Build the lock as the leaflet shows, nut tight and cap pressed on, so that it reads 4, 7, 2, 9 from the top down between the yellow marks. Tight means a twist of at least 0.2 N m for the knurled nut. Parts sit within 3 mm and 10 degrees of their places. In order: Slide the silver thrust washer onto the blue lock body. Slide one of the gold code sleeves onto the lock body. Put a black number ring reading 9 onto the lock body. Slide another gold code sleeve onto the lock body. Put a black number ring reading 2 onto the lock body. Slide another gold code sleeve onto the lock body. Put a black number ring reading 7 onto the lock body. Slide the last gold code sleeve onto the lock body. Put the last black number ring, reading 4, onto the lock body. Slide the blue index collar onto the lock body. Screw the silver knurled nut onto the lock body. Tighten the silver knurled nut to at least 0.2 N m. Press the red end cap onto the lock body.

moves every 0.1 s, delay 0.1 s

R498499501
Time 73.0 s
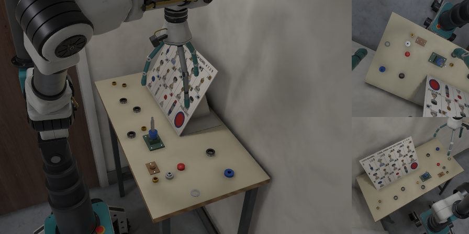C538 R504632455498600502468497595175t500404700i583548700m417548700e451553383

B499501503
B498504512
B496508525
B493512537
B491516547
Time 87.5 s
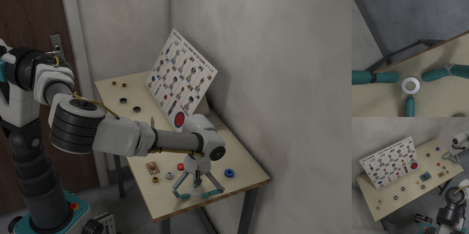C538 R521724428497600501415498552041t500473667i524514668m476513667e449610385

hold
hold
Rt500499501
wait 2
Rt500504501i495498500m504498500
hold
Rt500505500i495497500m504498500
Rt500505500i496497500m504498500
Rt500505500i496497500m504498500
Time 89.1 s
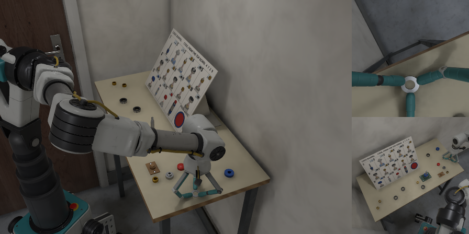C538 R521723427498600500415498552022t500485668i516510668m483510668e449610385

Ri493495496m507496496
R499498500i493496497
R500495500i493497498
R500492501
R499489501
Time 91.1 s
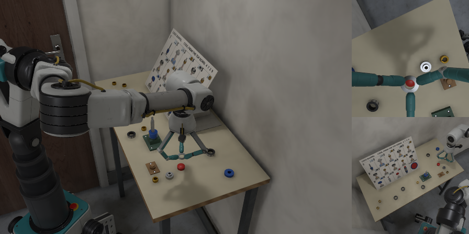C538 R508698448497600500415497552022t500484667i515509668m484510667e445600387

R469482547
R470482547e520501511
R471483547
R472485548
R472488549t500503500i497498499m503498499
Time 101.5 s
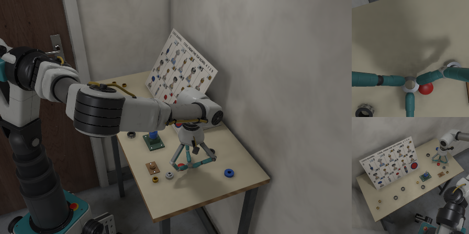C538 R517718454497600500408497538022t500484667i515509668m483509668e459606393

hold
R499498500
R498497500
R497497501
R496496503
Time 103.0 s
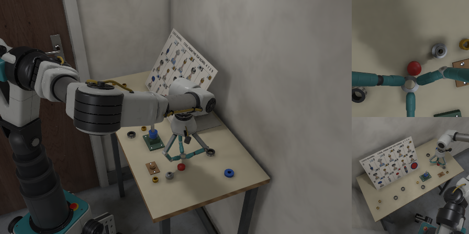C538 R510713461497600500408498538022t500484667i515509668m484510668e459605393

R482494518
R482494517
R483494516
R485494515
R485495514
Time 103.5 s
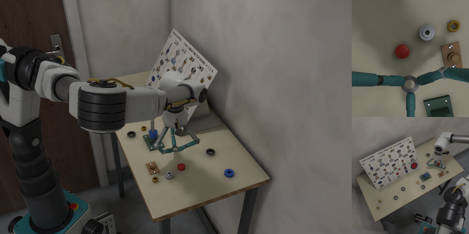C538 R503711469497600500408498538022t500484667i515509668m484510668e461605395

R487495512
R488496510e504505502
R490496509
R493497507
R494497505
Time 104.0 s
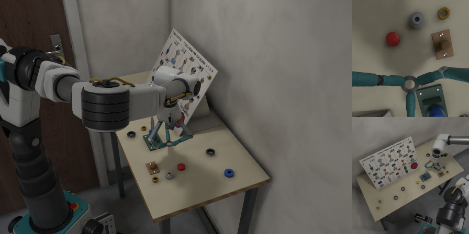C538 R498710473497600500408498538022t500484667i515509668m484510668e463605396

R496498503
hold
hold
R498499500
Rt500504497i496496497m505497497
hold
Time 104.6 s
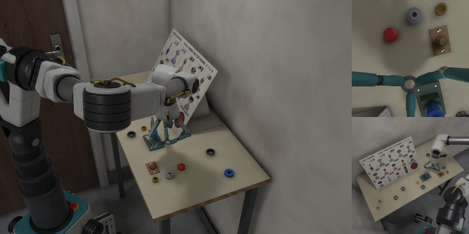C538 R497709475497600500408497538022t500484667i515509668m484510668e463606396

hold
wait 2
R499498501
R498497501
R498495501
R497494501
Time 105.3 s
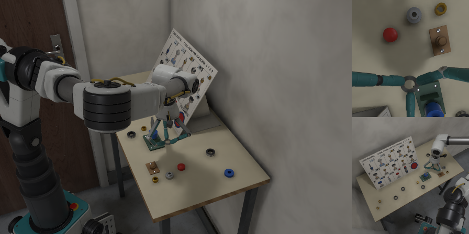C538 R497709475497600500408497538022t500484667i515509668m484509667e463606396

R497492501
R496490503i496496498m504496498
R496488504
R495486504
R495484504
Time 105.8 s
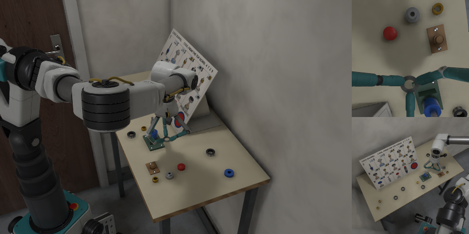C538 R496706476497600500408497538022t500483667i515508668m484509668e463605396

R495482505
R495481506
R494480507
R493479507e501502500
R491479508
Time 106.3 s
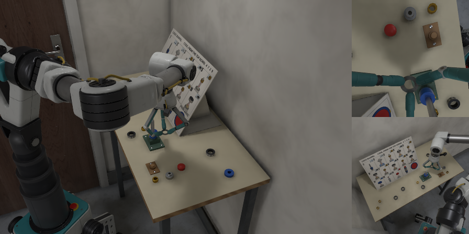C538 R494699478497600500408498538022t500483667i515508668m484509668e462604396

R489480510
R488483512
R486486514
R486490515
R486493515
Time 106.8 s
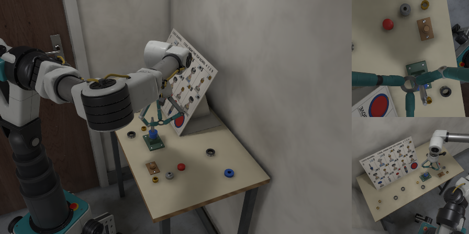C538 R490691483497600500408498538022t500483667i515508668m484509668e465605397

R486495514
R486496513
R488497511
R490498510
R492500509
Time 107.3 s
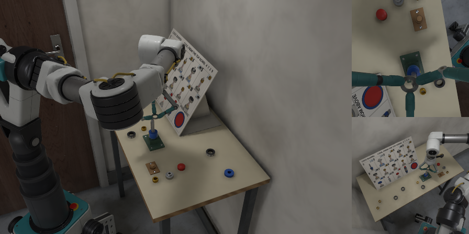C538 R485690488497600500408498538022t500483667i515508668m484509668e469607400

R493502507
R494502505
R496502504
hold
hold
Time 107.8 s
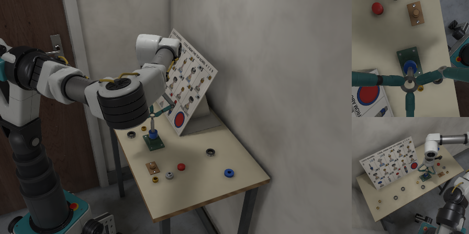C538 R483691491497600500408497538022t500483667i515508668m484509668e472608402

hold
hold
R498500500
R498501500
R497502499
R497503499
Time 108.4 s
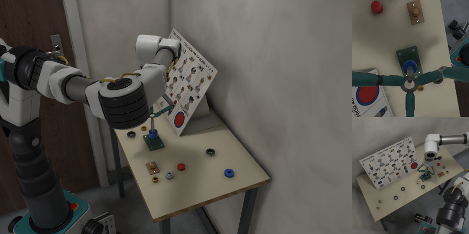C538 R482692491497600500408497538022t500483667i515508668m484509668e472608402

R498505499
R498506499
R498506499
R498506500
R498506500
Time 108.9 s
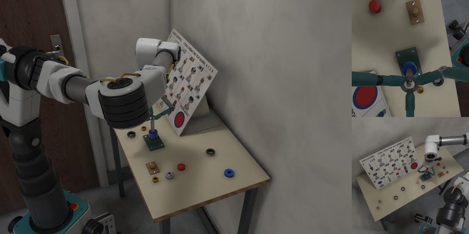C538 R482695491497600500408497538022t500483667i515508668m484509668e472608402

R498505500
R499504500
R499503500
hold
hold
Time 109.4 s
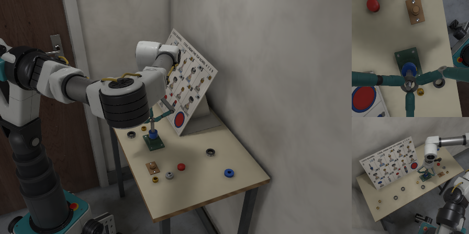C538 R482697491497600500408497538022t500483667i515508668m484509668e472608403

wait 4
R498499500
R498500500
R499502500
R499503500
R499503500
R499503500
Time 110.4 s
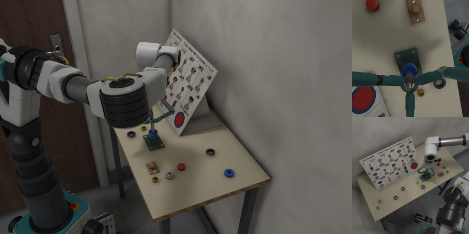C538 R482698491497600500408497538022t500483667i515508668m484509668e472608403

R498504501e500504499
R498505501
R498505501
R498505500
R498505500
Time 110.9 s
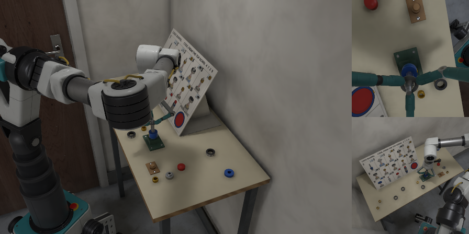C538 R482700491497600500408497538022t500483667i515508668m484509668e473610403

R498506500t500504498i497497498m504496497
R499506500
R499506500
R498506500
R498507500
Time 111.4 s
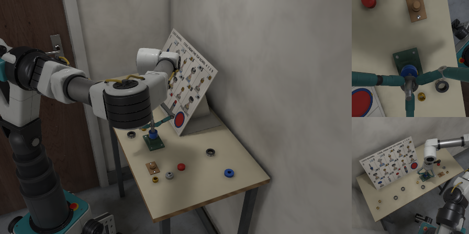C538 R482703491497600500408497538022t500483667i515508667m484509667e474610404

R498507500
R499506500
R499506501
R499506501
R499506500
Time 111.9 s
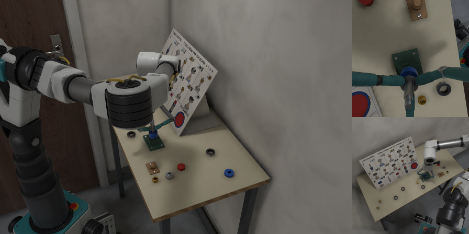C538 R482707491497600500408497538022t500483667i515508667m484509667e475611405

R498505500
R498504500
R498503500
R498503500
R498503499
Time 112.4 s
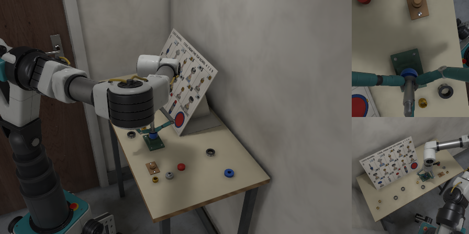C538 R482709491497600500408497538022t500483667i515508667m484509667e475611405

hold
R499501500
R499500500
hold
hold
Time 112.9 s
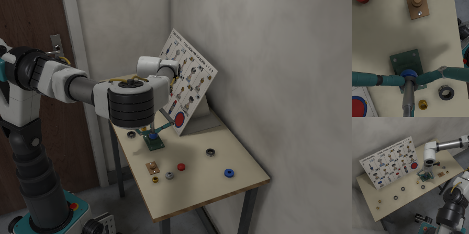C538 R482710491497600500408497538022t500483666i515508667m484509667e475611405

Rt500502499i499498499m502498499
Rt500501500i500499500m501500500
R499498500t500499500i501501500m499500500
Rt500498500i501501500m498501500
Rt500497500i502502500m497501500
Rt500492500i507504500m494504500
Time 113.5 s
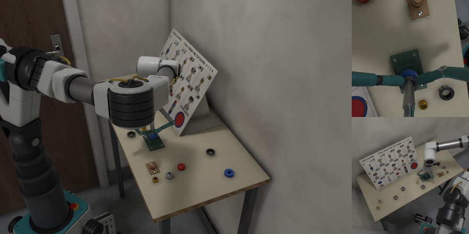C538 R482710491497600500408497538024t500482667i516509668m482509667e475611405

R498499500t500492501i507505500m494504500
Rt500494501
hold
Rt500499500
hold
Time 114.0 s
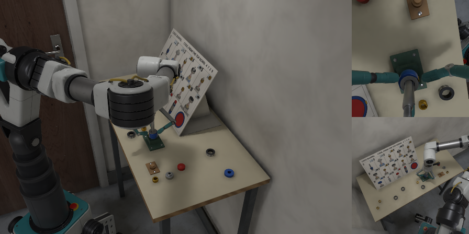C538 R482710491497600500408497538041t500473667i523514668m476513668e475611405

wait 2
R499493500
R498486500
R498475500
R498465500
R499457500e490496491
R499454500
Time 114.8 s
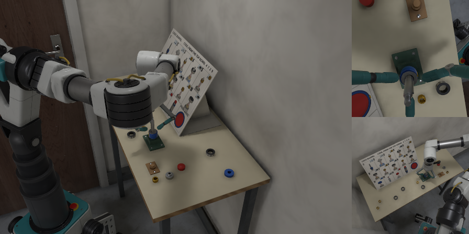C538 R482702491497600500408498538041t500473667i523514668m476513668e473609403

R498455500
R497459499
R497469499
R498479500
R499488500
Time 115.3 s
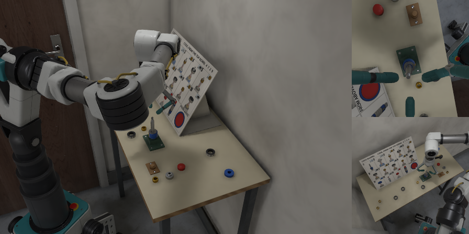C538 R482686491498600500408498538041t500473667i523514668m476513668e471608402

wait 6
R498499500
hold
hold
R498499500t500497504i503501504m498502504
Rt500482518i515508518m486509518
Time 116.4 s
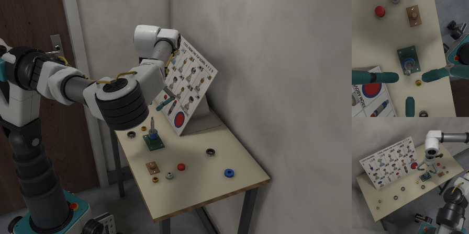C538 R482683491497600500408497538041t500473667i523514668m476513668e471608402

Rt500457529i536521529m465521529
Rt500444525i544525526m457525526
Rt500455512i536521513m464521513
Ri524514502m476514502
Rt500492499
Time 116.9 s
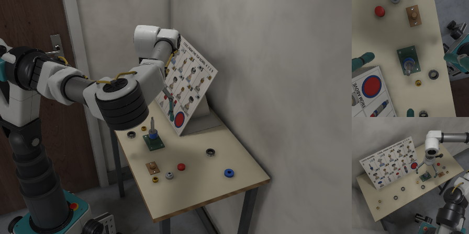C538 R482683491497600500408497538156t500412700i572541700m429541700e471608402

Rt500497499
Rt500498500
R497499502500501500500t500507500i494497500m506496500
R495499505500503500500t500513500i489494500m511493500
R492500511500505500500t500512500i490494500m511494500
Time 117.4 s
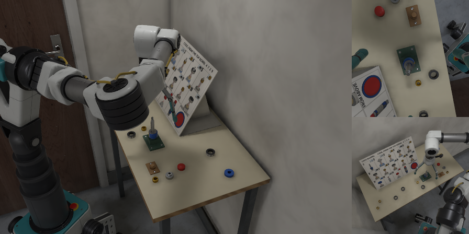C538 R482683491497600500408497539170t500409699i580546700m421546700e471608402

R489500518500508500500t500512500i490494500m510494500
R486500525500511500500t500513500i490494500m511494500
R485500530500513500500t500513500i490494500m511494500
R484501531500513500500t500513500i490494500m511494500
R484504531500514500500t500513500i490494500m511494500
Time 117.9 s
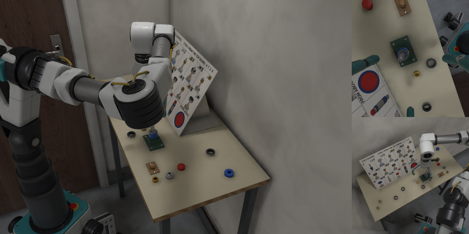C538 R477684500497600500414497551129t500430699i563536699m439535699e480613410

R486510527500514500500t500513500i490494500m511494500
R488519520500514500500t500513500i490494500m510494500
R491527512500513500500t500512500i489494500m510493500
R494532506500513500500t500512500i489494500m510494500
R496534503500510500500t500512500i489494500m510494500
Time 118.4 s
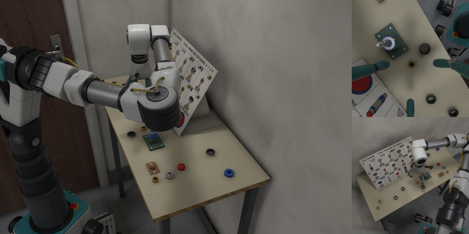C538 R473693508497600500428498569085t500453699i544526699m457524699e491626423

R497535502t500512500i490494500m511494500
R498533501t500512500i490494500m510494500
R499530500t500512500i490494500m510494500
R499524500t500512500i490494500m510494500
R498517500t500505500i490494500m510494500
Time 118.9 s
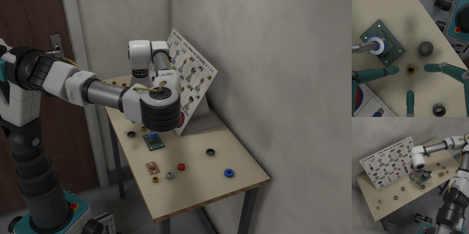C538 R472707508497600500431498572047t500473699i528516700m473515699e491628424

R498510500t500504500i491495500m504498500
R498504500i496498500m504498500
Ri498499499m503499499
Rt500506499i493496498m509495498
Rt500501500i498499500m501499500
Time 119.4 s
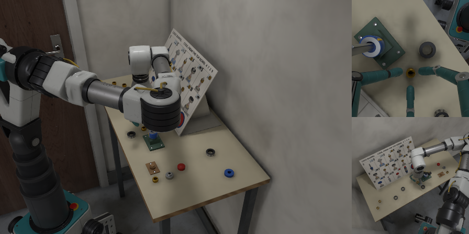C538 R472710508497600501431498572033t500477699i520512699m481511699e491628424

Rt500505499i494496499m505497499
Rt500497500i503502501m496502501
R498500500t500497501
R498502500
R498504500
R498505500
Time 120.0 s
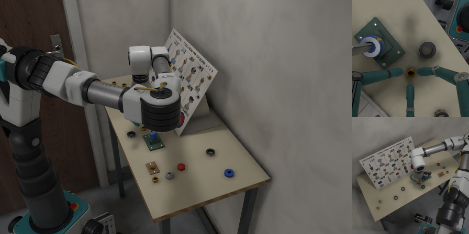C538 R472710508497600501431498572031t500477700i519511699m481511699e491628424

R498506501
R498506500
R498506500
R499505500
R499505500
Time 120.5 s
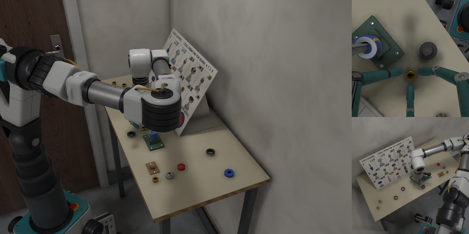C538 R472713508497600501431497572032t500477700i519511699m481511699e491629424

R498504500
R498504500
hold
R498501500
R498500500
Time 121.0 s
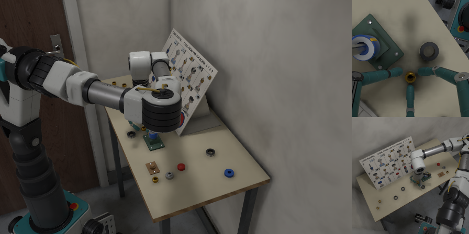C538 R472715508497600501431497572032t500477700i519511699m481511699e491629424

hold
hold
Rt500503499i499499500m501499500
Rt500506499i496498500m503498500
hold
Rt500504500i496498500m503498500
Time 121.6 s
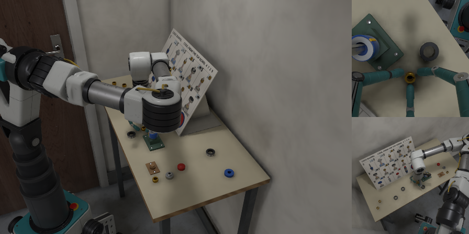C538 R472716508497600501431498572026t500481699i517510699m483510699e491629424

Rt500504500i497498500m503498500
Ri497498500m503498500
Rt500504500i497498500m504498500
Rt500499500i501500500m500501500
Rt500505499i493496498m507496498
Rt500511496i485492494m514492494
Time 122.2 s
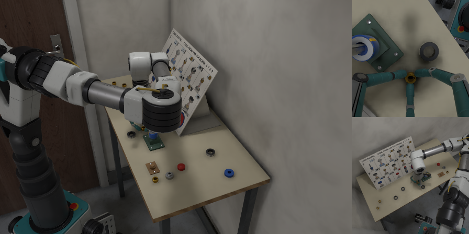C538 R472716508497600501431498572019t500485699i514508699m486508699e491629424

Rt500516494i479488491m520488491
Rm520489491
hold
Rm520490492
Rt500513496
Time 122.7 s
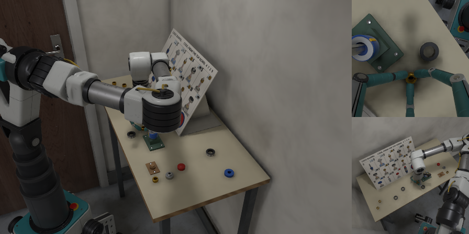C538 R472716508497600501431498572014t500488698i512507699m487507699e491629424

hold
hold
R498495500
R498490500
R499481500501499499500
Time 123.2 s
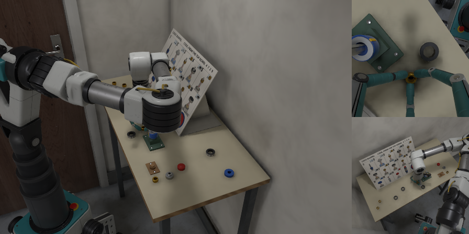C538 R472715508497600501431498572014t500488698i512507699m487507699e491629424

R499474499501497499500
R500469498500493500500
R500466497500490500500
R502465496500488500500
R502464495500487500500e492489489
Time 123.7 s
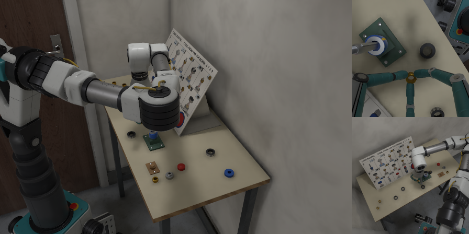C538 R472704508498600501425497566014t500488698i512507699m487507699e490625421

R501463495500487500500
R501464494500487500500
R503464492500487500500
R504467489500487500500i480490492m521491492
R508473483500487500500
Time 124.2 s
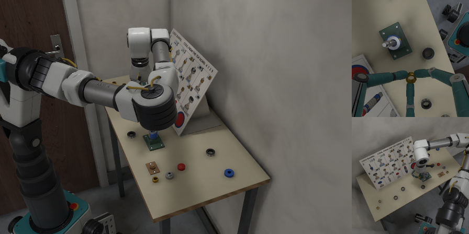C538 R474689506497600501414497551014t500488698i512507699m487507699e486620417

R511480478499487500500
R515487472499488500500
R516492470500488500500
R516497471500491500500
R513500475500494499500
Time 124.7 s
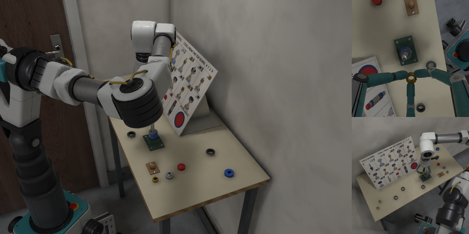C538 R480682496497600500406497534014t500488698i512507699m487508699e474609405

R508503484t500512495i479490491
R504505493
R500504499
R499502500
hold
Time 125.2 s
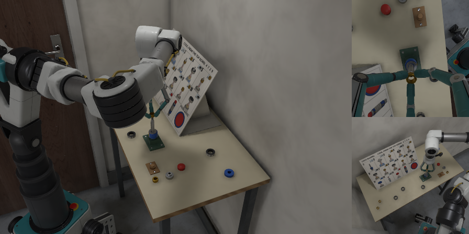C538 R483684491498600500405498531014t500489698i512507699m487508699e470606402

hold
hold
R499499500501500501500
R499500500t500511496i478491491m521489491
R499501500501499502500
R499502500501499503500
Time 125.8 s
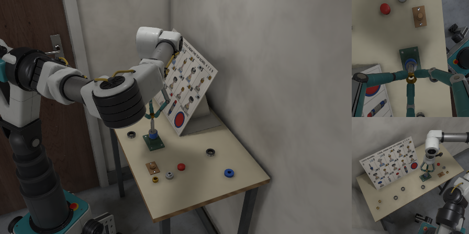C538 R483685491497600501405497530014t500489698i512508699m487508699e469606401

R499503500501499503500t500511497i479490491m521491492
R499503500501499503500
R499503499501499503500
R499503499
R499503499501500502500
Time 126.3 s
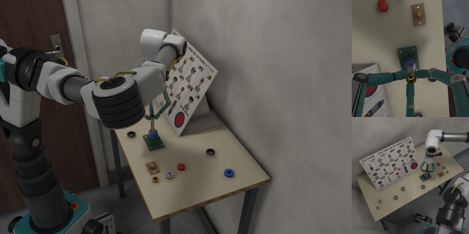C538 R483686491492600502405492529014t500488698i512508699m487508699e469607401

R499503500m522491491
R499503500
R498503500
R498502500
R498501500
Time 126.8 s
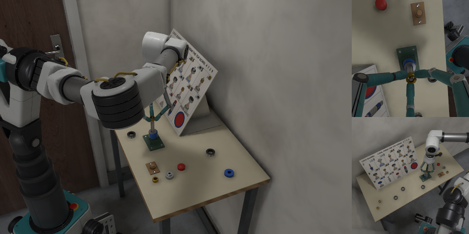C538 R483688491491600503405490529014t500488698i512508699m487508699e469607401

hold
hold
hold
R498499501i479489491m522492491
hold
R499500501500499500500
